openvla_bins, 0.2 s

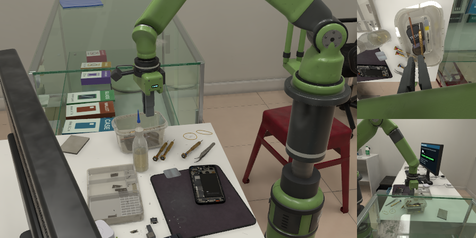R -82 -9 1141, 0 87 49, -40 -45 80, 9. Camera 652, 0 -87 -49

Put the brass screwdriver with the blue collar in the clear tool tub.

159 129 129 128 104 115 74
